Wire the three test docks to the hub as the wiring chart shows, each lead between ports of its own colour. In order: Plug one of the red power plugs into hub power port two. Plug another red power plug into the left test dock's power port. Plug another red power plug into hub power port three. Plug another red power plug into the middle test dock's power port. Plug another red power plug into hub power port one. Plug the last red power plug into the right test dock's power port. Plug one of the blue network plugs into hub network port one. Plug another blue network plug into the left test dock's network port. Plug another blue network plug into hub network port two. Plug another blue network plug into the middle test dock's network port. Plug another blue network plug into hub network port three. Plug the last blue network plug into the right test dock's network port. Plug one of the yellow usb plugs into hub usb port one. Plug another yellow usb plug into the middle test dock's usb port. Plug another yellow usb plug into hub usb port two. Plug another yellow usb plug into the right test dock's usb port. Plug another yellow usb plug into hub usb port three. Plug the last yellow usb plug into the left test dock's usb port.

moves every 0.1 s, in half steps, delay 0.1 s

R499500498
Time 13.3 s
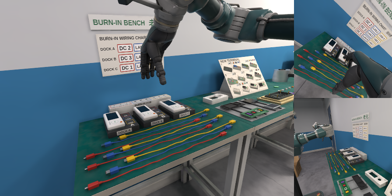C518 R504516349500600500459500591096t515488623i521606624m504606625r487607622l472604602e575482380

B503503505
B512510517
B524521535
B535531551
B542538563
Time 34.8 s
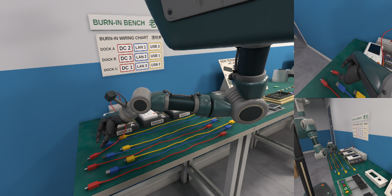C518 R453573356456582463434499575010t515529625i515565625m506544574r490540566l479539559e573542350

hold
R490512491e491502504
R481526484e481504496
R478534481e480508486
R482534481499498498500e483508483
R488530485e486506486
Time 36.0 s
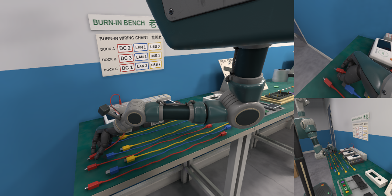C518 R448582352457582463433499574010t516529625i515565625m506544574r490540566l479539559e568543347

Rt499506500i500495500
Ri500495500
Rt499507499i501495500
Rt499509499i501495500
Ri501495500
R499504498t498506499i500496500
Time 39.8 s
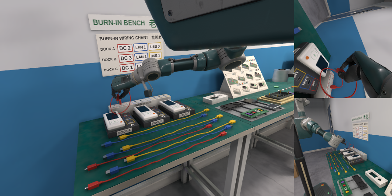C518 R462547409461570561408479465001t516535625i516557626m506545563r490543556l478542551e583506395

R514566554539482489500t500509497i501491497
R510570537525488488500
R503564518513496489500
R500552504505500492500
R500542500
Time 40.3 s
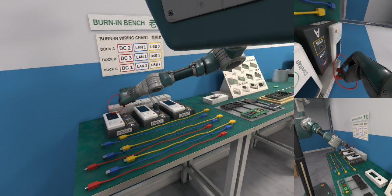C518 R464562422459555573413501450001t516535625i516557626m506545563r490543556l478542551e582507395

R499524498
R499510498
hold
hold
hold
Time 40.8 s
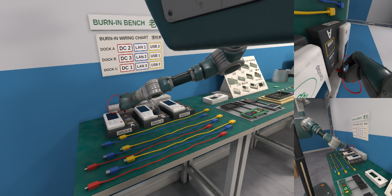C518 R464568423460555574413503451001t516535625i516557626m506545563r490543556l478542551e580510393

R499504496498500501500
R498510494494500500500
R498512494
R499510496
R500510496
R501510497
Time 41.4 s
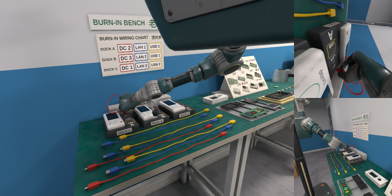C518 R464570422460557572413501451001t516535625i516557626m506545563r490543556l478542551e580511393

R499508498t503511497i502489496
Rt503513496i502487495
Rt504514495i503486494m500500499
R500504500t504516495i503484494
Rt504518494i503483493
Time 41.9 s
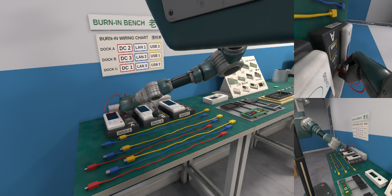C518 R464571422460557572413501451001t515535625i516557625m506545563r490543556l478542551e579512392

Rt504518494i502482493
hold
Rt505518494
hold
hold
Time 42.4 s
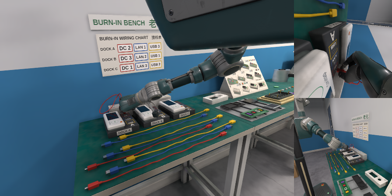C518 R464571422460557572413501451000t515535624i516557625m507545562r490543556l478542551e579512392

hold
R504510500t505521492i504478490
R510516503499500503500t507530486i506470484m500500501
R512522504t507531485i506469483
R513526506497502503500t507531486i506469483
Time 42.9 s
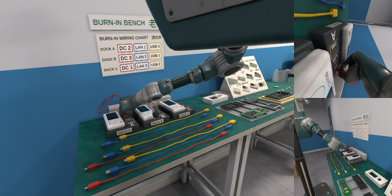C518 R464572422459556572413500450000t515536624i517557626m507545563r490543556l478542551e580512392

R508522505
R510518503
hold
hold
hold
R504508500t504515495i503483494
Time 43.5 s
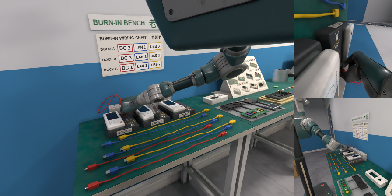C518 R465573423457556571413497450000t514537624i516558626m507545563r490543556l478542551e581515390

R504502499t500499500i500499500
R503498497i500501500
R502492495t500498500i500501500
R504480488t500498500i500500499
R509468479t500497500i500501499
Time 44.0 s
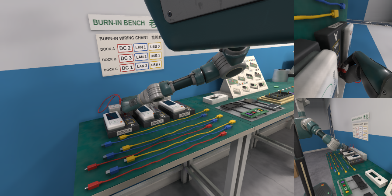C518 R465572422459557571413498451003t514535624i515561626m507545563r490543556l478542551e581514390

R516444470507502495500t501495500i500504499m500498503r500498503l500499503
R523420465512502491500t501497500i500502500m500500504r500497504
R538408464507492480500t501497500i500502500m500499507r500500505l501498506
R554412468499482470500t500498500i499501500m500500504r500499503
R567426474495474464500t500498500l500500503
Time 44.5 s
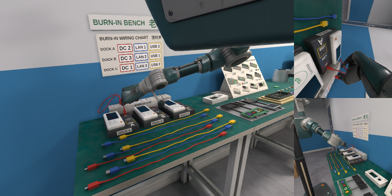C518 R472555415462557573415509449008t515531624i516564625m507544569r490541561l479540556e587503395

R570444471493472460500m500500502r500500502l500500502
R572458470493470460500r500500502l500500502
R575468467493468460500m500500502r500500502
R580476467491466460500m499500502r500500502
R582482469489466461500m499500502r500500502
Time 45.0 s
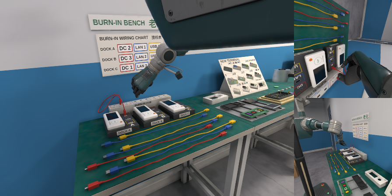C518 R491544407467572560438531428010t515529624i515565625m507544572r490540564l478540559e596476402

R582488469488466462500m500500502r500500502
R580492467485466461500l500499501
R580494467484468457500
R578496468481470456500
R576500469480472452500
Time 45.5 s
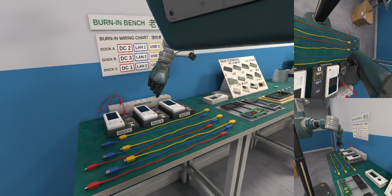C518 R512542399479588543474537411010t515529624i515565625m507543574r490540566l478539560e603469399

R574506470479474450500
R570512471479474446500e465506520
R568518472482476443500e454510524
R565526473486476441500
R561536470490476440500
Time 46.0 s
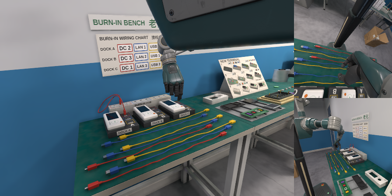C518 R532545390514596525510524403010t515529624i515565625m507543574r490540566l478539560e597469402

R557550470493476438500
R554564473495476438500
R552576478499478442500
R550582485502480450500
R547578495502486465500
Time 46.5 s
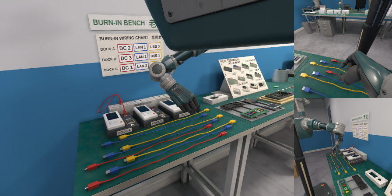C518 R548560385555579528538506408010t515529624i515565625m507543574r490540566l478539560e579481407

R543566505500494478500
R533550509e492514497
R522534507e499506498
R510518505
R504508500
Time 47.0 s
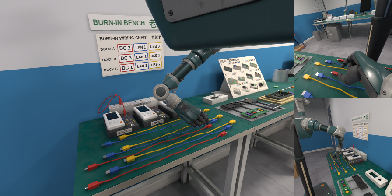C518 R557573386564570531542501409010t515529624i515565625m507543574r490540566l478539560e573489406

hold
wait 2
R510512505497502499500t501502500i501497499
R521524511497504499500t501506499i501493498m500500499r500500499l501501498
R527530515t500501500i500498500m499500500r499500500l501500500
R527530513t500504499i500496499m500500499r500500499l501500499
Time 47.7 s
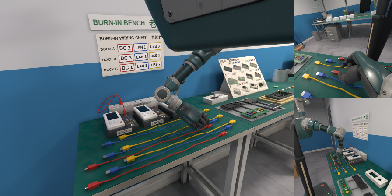C518 R560576388564571529541500409006t515531624i516562625m507543574r490540566l478539560e574490406

R520528507500500500500t500497501i500503501m500500501r500500501l500500501
R514524503i500503501
R506514500t500497501
hold
Ri499501500
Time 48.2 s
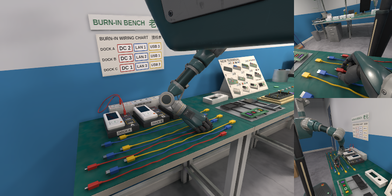C518 R564582390565571528541499409006t517532624i516562625m506543574r490540566l479539560e574492405

Rt498502500i499498500
Rt498504500i500496500
hold
Rt498505500i500494500
Rt498506500i500493500
Rt498506499i500492499
Rt499507499i501491499
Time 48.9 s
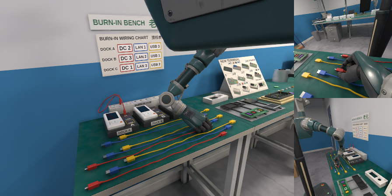C518 R564582390565571528541499409002t516534625i516560627m506543574r490540566l479539560e574492405

Rt499506498i501492498
Rt500510497i502488496m500500498r500500498l500500498
R502502499t500514495i503483493m500500497r500500497l501500497
R499484498m500500497
R494460496m500500497r500500497l501501497
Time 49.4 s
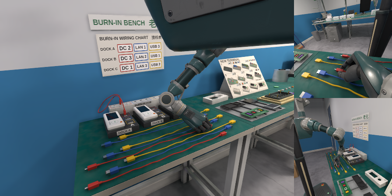C518 R564582390565571528541499409000t517535625i516557627m506543573r490540565l479539558e574492405

R484424491502502506500t500513496i502487495m500500497r500500497
R473398491503504514500t500509497i501491497m500500497l500500498
R462386506503514529500t500510497i501489496m500500497r500500497l500500498
R457388521502524540500t501512496i502488496m500500497l500500498e576420492
R450394532503530546500t501513496i502486495m500500497r500501497l500501498
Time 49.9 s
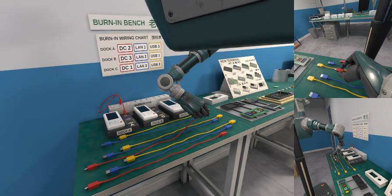C518 R559563390558577527537505407000t516535625i516558626m507544568r490540561l479540555e584482406

R441402536503534548500t502514495i503485495m500500497l500501498
R428422541505538545500t502515495m500500497r500501498l500501498
R418442544506540545500m500501498
R411462547508540542500i502484494r499501498l500501499
R408472550508540542500m500501499
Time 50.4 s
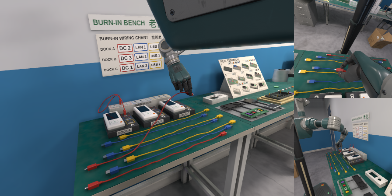C518 R542542399529594517503517402000t516536624i517558627m507544564r490541557l478541552e598469402

R403482554507542540500
R400490558505542541500
R394498558505540541500e478506510
R392502559508538542500e475506512
R391502557509536541500e473508513
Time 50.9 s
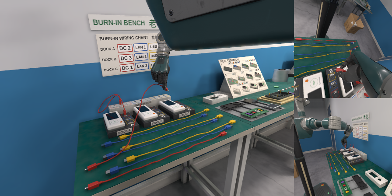C518 R516538414501599516462516409000t516536625i517558626m507545563r490542556l478542551e595469403

R395506555512534543500
R396508557515532544500
R397512556518532542500t503514495r500501500
R399520554525532542500
R401530549528532541500
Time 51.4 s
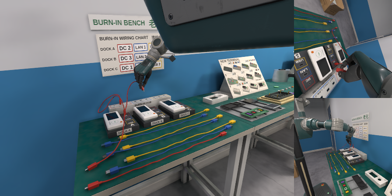C518 R488539430473592530433505426000t516536624i517558626m507545563r490542556l478542551e588473406

R407542542531528535500e453534507
R419550535529524530500e445530508
R446556521522516519500e456530504
R474558506515508511500
R494550496
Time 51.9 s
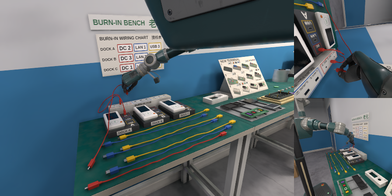C518 R466549442460573556418499443000t517536624i517557626m507545563r490543556l478542551e576480408

R500538494t503512496i501487495
R500522494t502508498i500491497
Rt501507498i500492497m500500501r500500501l501499501
Rm500499502
Ri501492498r500500502l501499502
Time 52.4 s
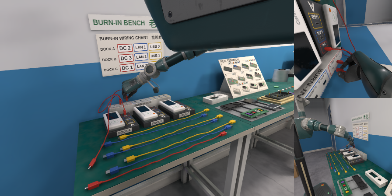C518 R465557442460570559417499444001t517535625i516557626m507545563r490543556l478542551e574486407

Rm500500502
hold
hold
hold
hold
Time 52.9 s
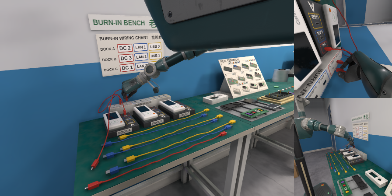C518 R465557442460570559417499444001t517535625i516558627m507545565r490543558l479541553e574486407

R500498494
R499498492
hold
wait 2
R495500493504498499500
R493504492508498499500
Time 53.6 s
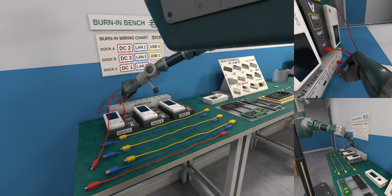C518 R465558442460570559417499444001t517535625i516558627m507545565r490543558l479541553e574486407

R493508492
R497508493504500499500e497512497
R500508494
R500508496
Rt500508498i502491497r500499500
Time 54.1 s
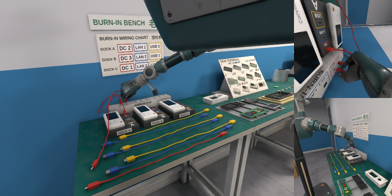C518 R464559442459568561418502443001t517535625i516558627m507545565r490543558l479541553e573487407

R500508496t501509497i502489496
Rt499508498i502490497m500500499r500500499l500500499
Rt500510497i502489496
Rt500511497i502488496m500500498r500501498l500501499
Rt501512496i502486495l500501499
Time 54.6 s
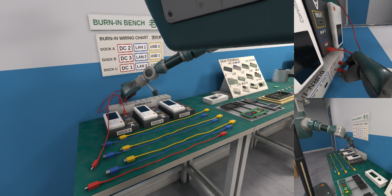C518 R464560442459568561418502443001t515536625i516558626m507545565r490542558l478541552e572488407

Rt501514496i502485495
R502498495t501515495i502484494m500500499
R502488495i503484494
R502482495t502513496i503485495r500501499
R500480494t501510497i502489496l500500499
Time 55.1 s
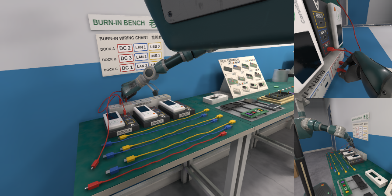C518 R464560442460568561418502443000t515536625i516557626m507545563r490543557l478542551e573487407

Rt501507498i501491497m500500501r499500500l501500500
Rr500499501l501499501
Rm500500502r500499502l501499502
hold
hold
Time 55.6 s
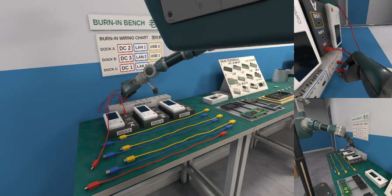C518 R465558442460568561418502443001t515535625i516558626m507545564r490542557l479541552e573486407

R500500496493502505500
R501504497486502508500
R504508499486500508500
R504508499490500506500
R501510497
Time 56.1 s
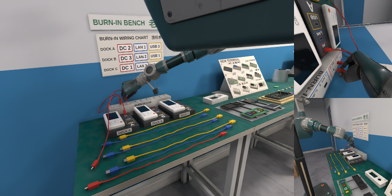C518 R465559442457571556417495444001t515535625i516558626m507545565r490542558l479541553e575491405

R499510498
R497508497
Rt501508498m500499501
R499504496t502510497i502489496
Rt502511497i502488496m500500499r500500499l500501499
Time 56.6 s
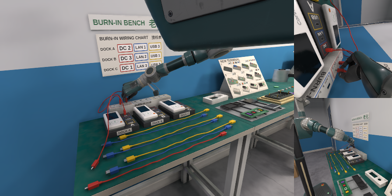C518 R465561442456571555417492444001t514535625i516558626m507545565r490542558l479541553e575495404

Rt502513496i502487495m500501498
Rt503514496i502486495r500501498
Rt503518494i503481493
R503508497t505528488i505472487
R508516499498500501500t506533485i507467483
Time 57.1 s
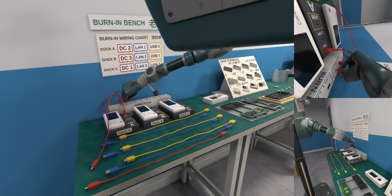C518 R465561442456571555417492444000t513536624i516557626m507545564r490543556l478542552e575495404

R510522498497500503500i507467482m500500499
R511526500i507466482l500500499
R509526501498500501500
hold
hold
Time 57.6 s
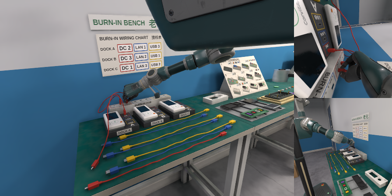C518 R465563442454571553418488444000t511538624i516558626m507545563r490543556l478542551e576500401

R504516500
Rt510530486i507466482
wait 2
R502506499t505516494i503481493
R499500496t499500500i500499500
R501496497t500499500i500501500
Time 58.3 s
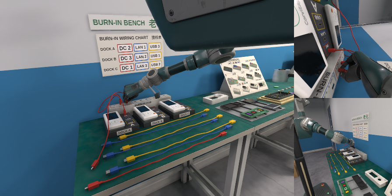C518 R466563442454571553418488444000t511538624i516558626m507545563r490543556l478542551e576500401

R503492497t500499500i500501500
R510480492t500499499i500501499
R514464482500498500500t500497500i500501499
R520434469498492501500t502494500i500505498m500498503r500498503l500499503
R521416455494486500500t503497501i500502499m500498504e540448508
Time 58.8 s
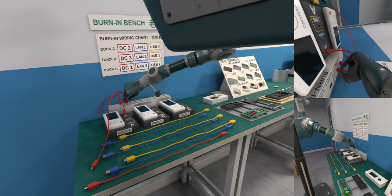C518 R467560441454571553418489444003t511535624i515562626m507545563r490543556l478542551e579496402

R507416433480488493500t503496501i499503500m500497505r500497504l501497504
R491438409464492484500t502497500m499500506r500499506l501499505
R480462396451498478500m499501505l500500503
R477480395446502478500t501499500r500500504l500500503
R475488396445506478500m500500502r500500502
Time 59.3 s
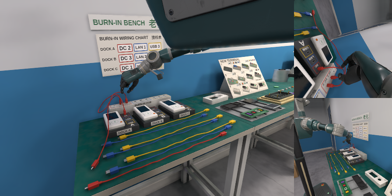C518 R468544423457585532421483441010t514529624i515566626m506543571r490540563l478539557e582483406

R474492394443512479500m500500502r500500502e459496511
R474492394442518477500i500499500m500500502l501500501e459492511
R474494394443522475500
R473500397443526475500m500501501
R475508400445528474500l500500501
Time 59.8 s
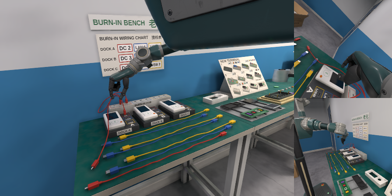C518 R462543395477597490411474463010t515529624i515565626m506543573r490540566l479539559e573481409

R477520406445530474500
R479532412447530473500e455516500
R482552419448532475500
R485566427451530478500
R490580429455528483500
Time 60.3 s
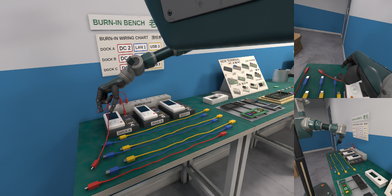C518 R457549371490585449401486497010t515529624i515565626m506544574r490540566l479539560e562484409

R491584431463526488500
R491582437479518491500
R490572446493510494500e466536483
R489554461e469524486
R492538473500502500500
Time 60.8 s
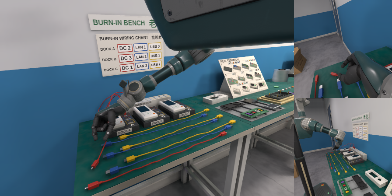C518 R454569354487570430402500518010t515529624i515565626m506544574r490540566l479539560e555499404

R497520486
R502508493
R501500497502500499500
hold
hold
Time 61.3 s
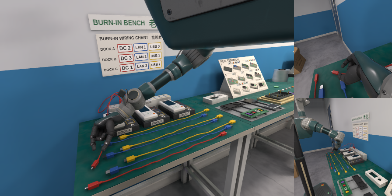C518 R453574351487570430402500519010t515529624i515565626m506544574r490540566l479539560e552502402

hold
hold
hold
R500500500
hold
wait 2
